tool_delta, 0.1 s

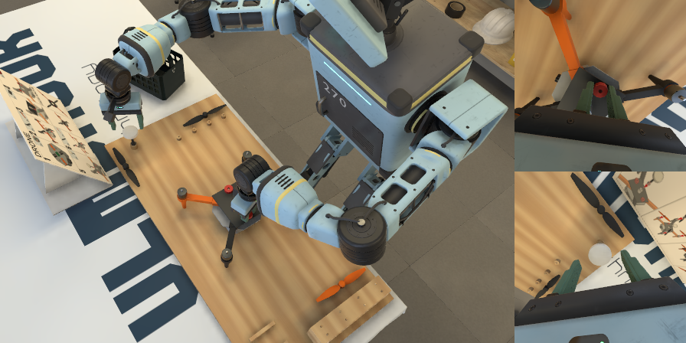R -327 1064 851, 0 100 -1, -100 0 -10, 72. L 51 1090 572, 1 100 -1, -56 0 -83, 24. Base. Camera 1946, 6 83 55, 100 -7 0

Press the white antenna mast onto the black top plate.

R500500500 L500500500500500500492 B500500500
